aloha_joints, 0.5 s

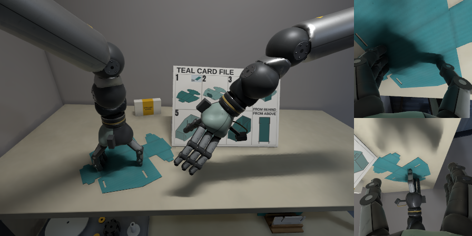R joints 102 39 -115 125 -36 -10 11, 465 -5 118, 20 54 -82, -93 36 0, 126, tips 0 -75 145, 23 74 147, 0 74 147, -23 74 147. L joints 106 24 -134 96 -52 11 -125, 546 180 19, 1 0 -100, -25 -97 0, 97, tips 0 57 145, 23 -58 147, 0 -58 146, -23 -58 146. Torso joints 708. Base. Camera 149 140 409, 81 -28 -52, -30 -95 6
[1.857, 0.423, -2.340, 1.673, -0.903, 0.189, -2.175, 0.77, 0.000, 0.057, 0.145, 0.023, -0.058, 0.147, 0.000, -0.058, 0.146, -0.023, -0.058, 0.146, 1.785, 0.685, -2.015, 2.186, -0.622, -0.178, 0.188, 1.00, 0.000, -0.075, 0.145, 0.023, 0.074, 0.147, 0.000, 0.074, 0.147, -0.023, 0.074, 0.147, 0.708, 0.000, 0.000, 0.000]

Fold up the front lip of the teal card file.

[1.856, 0.398, -2.348, 1.681, -0.887, 0.185, -2.249, 0.79, 0.000, 0.060, 0.145, 0.023, -0.056, 0.147, 0.000, -0.058, 0.146, -0.023, -0.056, 0.147, 1.785, 0.685, -2.015, 2.185, -0.622, -0.176, 0.188, 1.00, 0.000, -0.075, 0.145, 0.023, 0.074, 0.147, 0.000, 0.074, 0.147, -0.023, 0.074, 0.147, 0.707, 0.000, 0.000, 0.000]
